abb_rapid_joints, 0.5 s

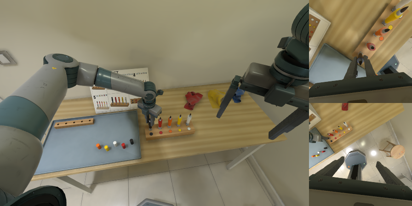R joints 100 47 -73 137 -67 101 -66, 394 -200 488, -1 0 -100, -34 -94 0, 128. L joints 82 27 -113 97 79 -64 -132, 578 127 126, 0 0 -100, -43 -90 0, 24. Torso joints 892. Base. Camera 134 14 815, 65 13 -75, 19 -98 0
T_ROB_R: MoveAbsJ [100.4,46.6,-73.5,137.1,-67.0,100.8,-66.2], vmax, fine, tool0;
T_ROB_R: g_MoveTo 128.0;
T_ROB_L: MoveAbsJ [81.8,27.1,-113.3,96.8,78.6,-64.2,-131.6], vmax, fine, tool0;
T_ROB_L: g_MoveTo 24.4;
Set_torso [891.9];
Set_base [0.0,0.0,0.0];

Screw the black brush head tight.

T_ROB_L: MoveAbsJ [81.9,27.1,-113.4,97.2,78.0,-64.2,-131.6], vmax, fine, tool0;
T_ROB_L: g_MoveTo 48.9;
Set_base [0.0,-0.1,0.0];
